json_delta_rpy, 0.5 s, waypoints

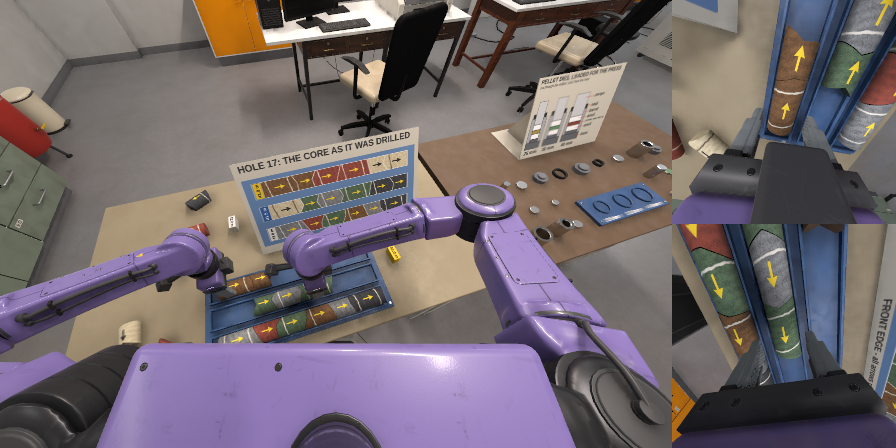R 297 58 85, 1 0 -100, 96 29 1, 58. L 301 301 77, 1 -1 -100, -94 -33 0, 58. Base. Head 0 59. Camera 118 0 695, 52 0 -86, 0 -100 0

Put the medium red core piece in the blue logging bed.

{"right": {"position": {"x": 0.2, "y": 0.1, "z": 0.0}, "rotation": {"roll": -0.1, "pitch": -0.1, "yaw": 0.0}}, "left": {"position": {"x": 2.1, "y": 39.6, "z": 2.9}, "rotation": {"roll": 0.1, "pitch": 0.4, "yaw": 35.8}}, "base": {"forward": -0.3, "left": 0.0, "turn_left": 0.0}, "head": {"pan": 0.3, "tilt": -0.4}}
